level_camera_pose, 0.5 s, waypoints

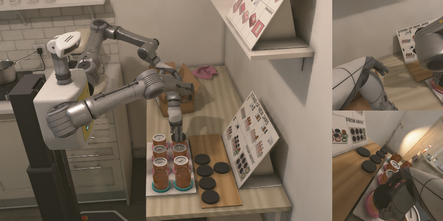R 8 1023 1499, 0 100 -2, 0 -2 -100, 65, tips 12 11 134, 26 93 135, 7 93 136, -11 47 60. L -28 872 1752, 4 94 -34, -99 0 -12, 94, tips 10 4 134, 26 -106 136, 7 -106 135, -11 -43 71. Base. Camera 1101, -3 50 86, 100 5 0
R502756625500600498500498400065t500500500i500500500m500500500r500500500 L493718688504594466401500488094t500500500i500500500m500500500r500500500 B500500500

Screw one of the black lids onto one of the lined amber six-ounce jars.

R502756625500600498500498400071t500496500i500504500m500504500r500499500
